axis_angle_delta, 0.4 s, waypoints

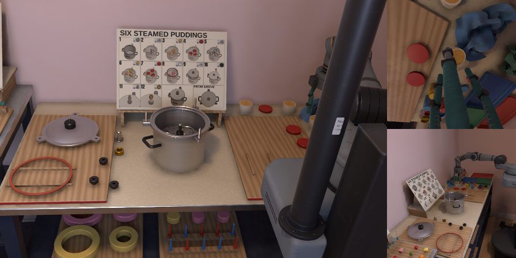R 723 -214 76, 8 -3 -100, 92 -38 9, 75. Base. Camera -600 474 864, 83 -12 -54, -10 -99 7

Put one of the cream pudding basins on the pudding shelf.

position: -0.1 0.1 -3.4; rotation: -0.15 -0.96 -0.25 0.1; gripper: 7.0
base: 0.0 0.0 0.0
